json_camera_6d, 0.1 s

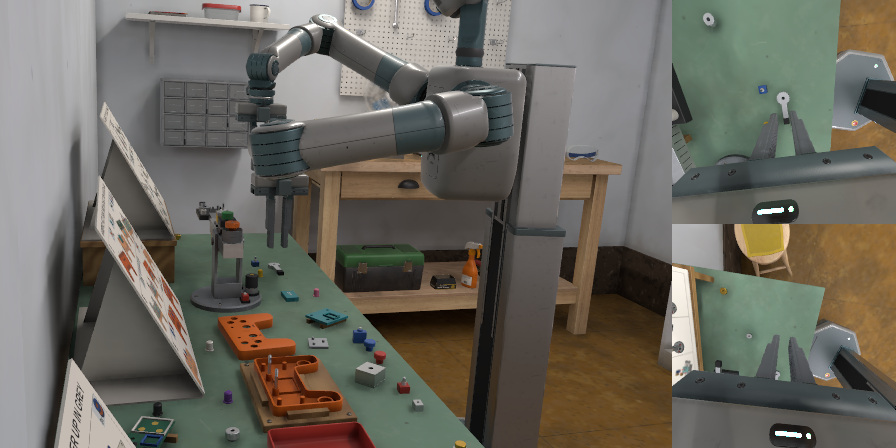R -206 -156 1896, -6 97 23, 96 -1 29, 18. L -140 44 1697, -6 97 22, 93 -2 36, 23. Base. Camera 503, 6 -97 -22
{"right": {"position": [-0.206, -0.156, 1.896], "rotation": [-0.285, -0.235, 0.929, 0.957, -0.009, 0.291], "gripper": 0.018}, "left": {"position": [-0.140, 0.044, 1.697], "rotation": [-0.354, -0.227, 0.907, 0.934, -0.024, 0.358], "gripper": 0.023}, "base": [0.000, 0.000, 0.000]}

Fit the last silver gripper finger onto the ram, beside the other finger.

{"right": {"position": [-0.206, -0.156, 1.896], "rotation": [-0.285, -0.237, 0.929, 0.957, -0.009, 0.291], "gripper": 0.018}, "left": {"position": [-0.140, 0.048, 1.697], "rotation": [-0.354, -0.227, 0.907, 0.933, -0.025, 0.358], "gripper": 0.023}, "base": [0.000, 0.000, 0.000]}
